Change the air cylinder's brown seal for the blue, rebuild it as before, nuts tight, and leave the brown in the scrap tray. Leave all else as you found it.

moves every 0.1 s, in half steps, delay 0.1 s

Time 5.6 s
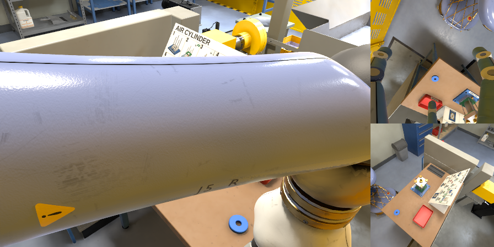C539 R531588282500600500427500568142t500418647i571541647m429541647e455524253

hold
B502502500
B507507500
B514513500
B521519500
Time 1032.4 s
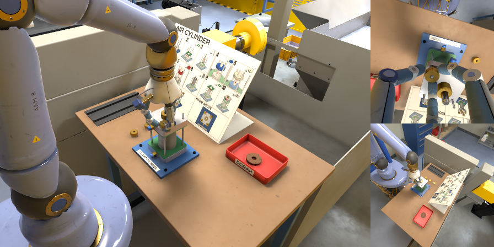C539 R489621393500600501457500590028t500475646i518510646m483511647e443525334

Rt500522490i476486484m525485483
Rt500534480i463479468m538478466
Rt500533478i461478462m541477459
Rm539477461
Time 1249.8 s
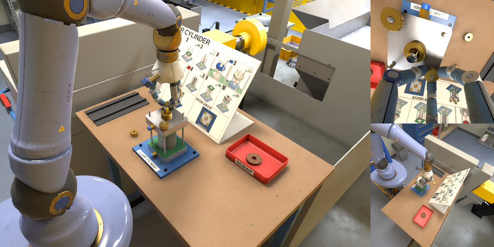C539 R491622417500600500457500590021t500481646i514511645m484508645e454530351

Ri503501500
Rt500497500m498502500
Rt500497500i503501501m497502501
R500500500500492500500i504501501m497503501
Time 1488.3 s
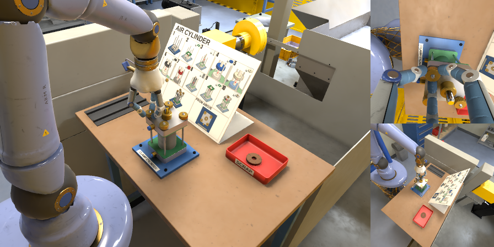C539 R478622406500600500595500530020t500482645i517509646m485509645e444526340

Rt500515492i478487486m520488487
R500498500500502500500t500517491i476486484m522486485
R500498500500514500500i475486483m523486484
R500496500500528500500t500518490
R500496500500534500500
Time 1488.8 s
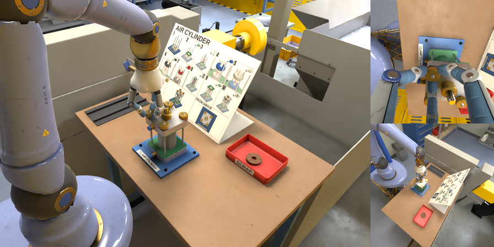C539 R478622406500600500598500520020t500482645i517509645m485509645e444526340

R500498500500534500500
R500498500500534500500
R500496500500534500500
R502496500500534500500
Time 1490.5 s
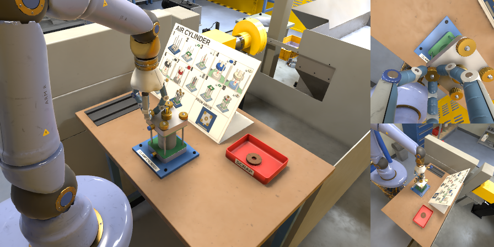C539 R478622406500600500583500444019t500482645i516508645m485509645e444526340

R500494500
R500492500
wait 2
R500500500
Ri467485475m530477473
hold
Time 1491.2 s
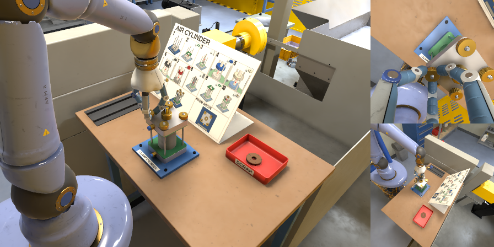C539 R478622406500600500583500444019t500482645i515508645m485509645e444526340

hold
Rt500516491i479490487m520485486
Rt500503499i496498499m504497499
Rt500499500i501500500m500501500
Rt500499500i501501500m499501500
Rt500499499i501501499m499500499
Rt500498499i501501499m498500499
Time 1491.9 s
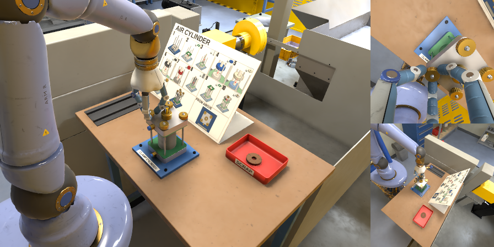C539 R478622406500600500583500444025t500479645i518509645m482511646e444526340

Rt500498500i502501500m498501500
Ri501501500m498501500
R500498500500486500500i502501501m498501501
R500494500500452500500t500498501i502502501m497501501
R500492500500422500500t500497501i503502501
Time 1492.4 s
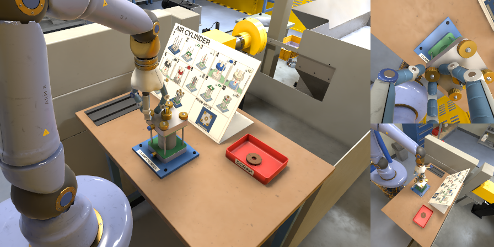C539 R478622406500600500591500458030t500477645i520511646m480512646e444526340

R500496500500408500500m498501500
R500500500500406500500t500498501
R500500500500408500500i501501500m499501500
R500498500500426500500
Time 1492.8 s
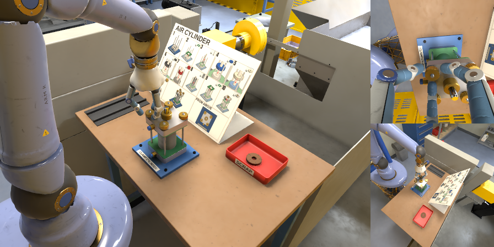C539 R478621406500600500596500527035t500474646i522512646m478513646e444526340

R500498500500462500500
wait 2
R500500498500500500500
hold
R500500500t500505500i497498500m503498500
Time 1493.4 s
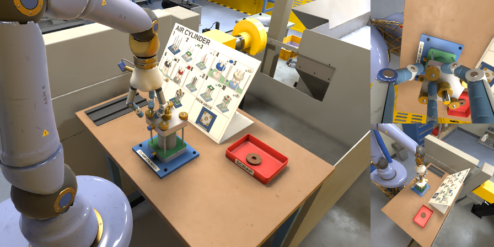C539 R478621406500600500590500543036t500474647i522513646m478513646e444526339

hold
Rt500505500i496498500m504498500
Rt500504500i496498500m504498500
Rt500501500i499500500m501499500
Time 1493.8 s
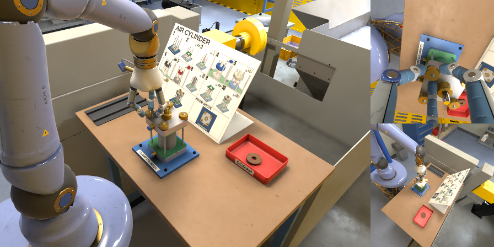C539 R478621406500600500590500543025t500480647i518510646m482511646e444526340

Rt500508497i491495496m509495496
Rt500518491i479488487m521488487
Rt500525485i470483478m530483478
Rt500522487i473485481m527484481
Rt500521488i474486482m526485482
R502498500500504500500t500521488i473486482m527485482
R502498500500516500500m527485481
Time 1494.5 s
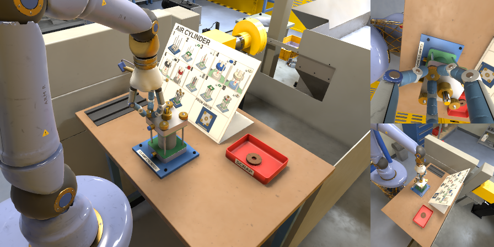C539 R478621406500600500591500542019t500483645i516508645m484509645e444526340

R502498500500528500500
R502498500500530500500
R502498500500530500500
R502498500500532500500m525484482
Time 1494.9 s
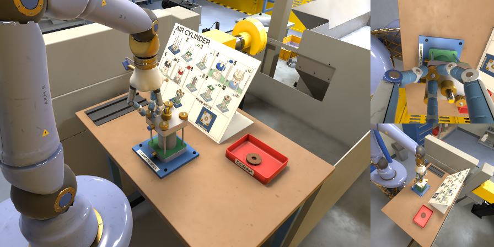C539 R478621406500600500598500522019t500483645i517507645m485510645e444526340

R502500500500532500500
R502500500500532500500i471489482
R502500500502532500500
R502500500502530500500
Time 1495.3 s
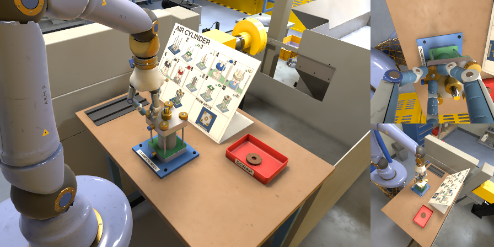C539 R478622406500600500600500498019t500483645i517508645m485509645e444526340

R502498500500530500500
R502498500500532500500
R502498500500530500500
R502498500500520500500
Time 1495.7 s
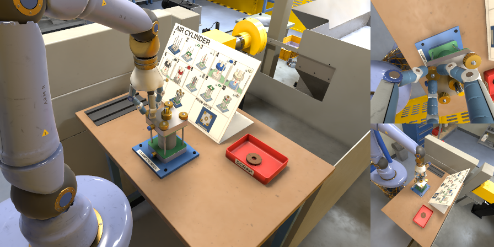C539 R478621406500600500597500476019t500483645i517508645m485509645e444526340

R502498500500514500500
R502498498500512500500i471490482m524484483
R502500498500510500500
R502500498500510500500
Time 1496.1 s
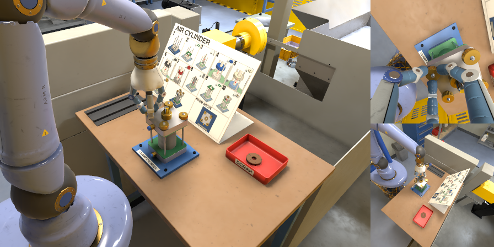C539 R478621406500600500595500468019t500483645i517508645m485509645e444526340

R502498498500510500500
R502498498500512500500
R502498498500512500500
R502498498500510500500
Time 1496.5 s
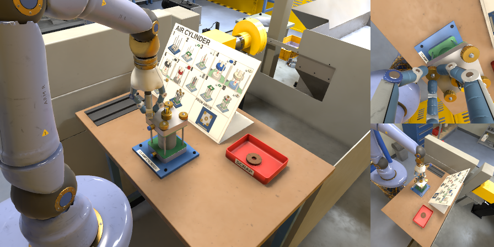C539 R478621406500600500592500461019t500483645i517508645m485509645e444526340

R502498498500512500500i470491482m524483483
R500498498500512500500
R500498498500512500500
R502500498500510500500
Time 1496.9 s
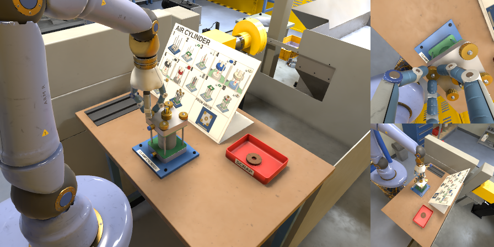C539 R478620406500600500589500454013t500488643i514507644m486506644e444526339

R500506498500510502500t500515492i477488485m523489485
R500508498498512502500t500514492
R500508498498512500500t500513493i479488486m521490486
R500508500498510500500t500512493i479489487m520490487
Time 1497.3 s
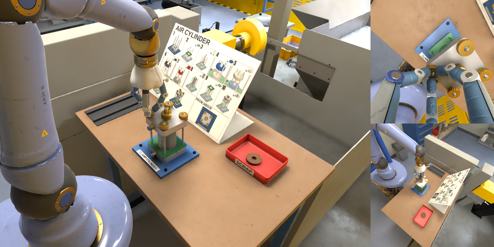C539 R478620406500600500585500447013t500488643i515507644m487506644e444526339

R500508500500510500500t500512494i480490488m518491488
Rt500511494i480491489m517491489
Ri481491489
Rt500510495i482492490m516491490
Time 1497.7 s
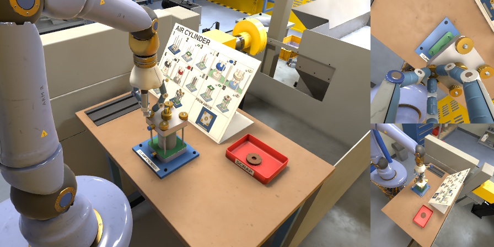C539 R478620406500600501583500444013t500488643i515507644m487507644e444526339

Rt500509495m515492491
R500500500500500500500
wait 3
Ri483492490
Rt500503498i489496495m508496495
Rt500493502i500502500m498502500
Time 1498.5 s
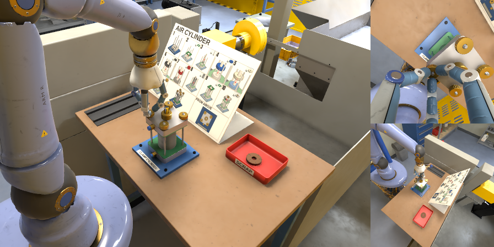C539 R478620406500600501583500444013t500488643i515507644m487507644e444526339

Rt500487503i507506502m491506502
Rt500485503i508507502m490507503
Rt500490502i509507502
Rt500497501i504503501m496502501
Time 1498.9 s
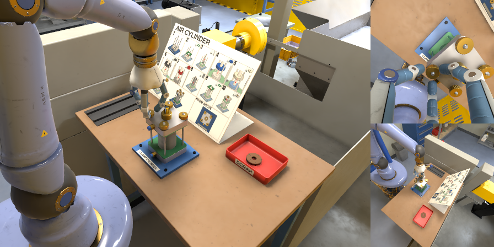C539 R478620406500600501583500444035t500474646i522513646m478513646e444526339

Ri501500500m499500500
R502500500500492500500t500501500i499499500
R502504500498458500500
R500508500498426500500
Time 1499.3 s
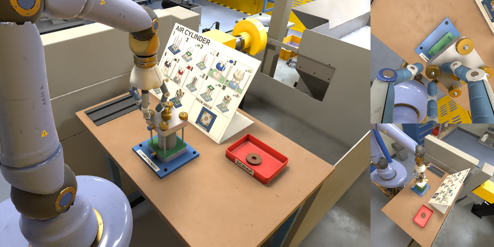C539 R478620406500600500590500456036t500474647i523513646m477513646e444526339

R500504502500410500500
R500500502500406500500
R500500500500408500500
R500500500500420500500
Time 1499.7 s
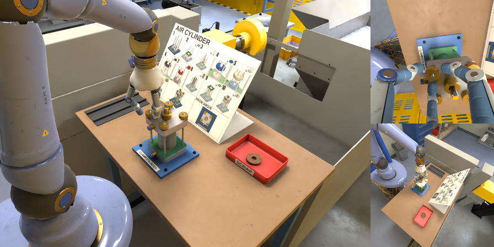C539 R478621406500600500597500524036t500474647i522513646m477513646e444526340

R500498500500454500500
R500498500500484500500
R500500500
hold
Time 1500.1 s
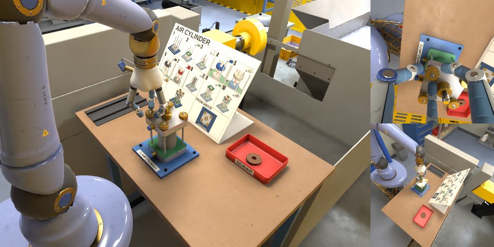C539 R478621406500600500590500544036t500474647i522513646m477513646e444526339

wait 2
R500502500
R500504500
hold
R500500500
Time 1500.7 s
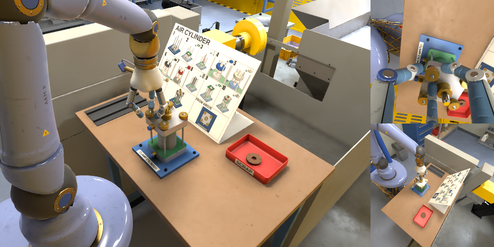C539 R478622406500600500590500543036t500474647i522513646m477513646e444526340

hold
Rt500501500
Rt500505500i496498500m504498500
Rt500505500
Rt500505500i496498500m504498500
Rt500504500i496498500m504498500
Rt500506498i493496497m507496497
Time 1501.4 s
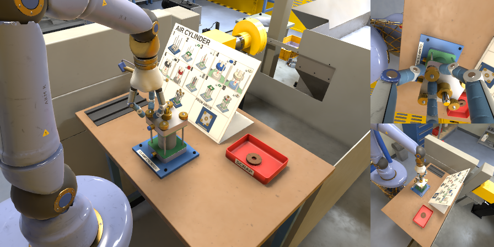C539 R478622406500600500590500543027t500479647i519511646m481511646e444526340

Rt500517492i480488488m520488488
Rt500523487i473484481m528484481
Rt500516492i481489489m520488488
Ri483490490m519488489
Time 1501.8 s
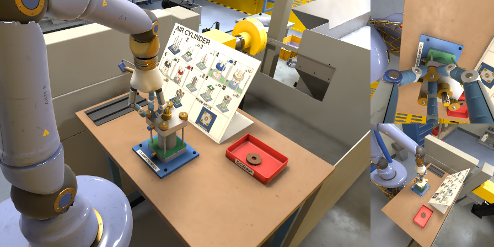C539 R478622406500600500590500543020t500482646i515509645m484510645e444526340

Rm518488489
R500498500500508500500t500514493i484491491
R500498498500520500500m517488490
R500498498500528500500
R500498500500532500500i483492491
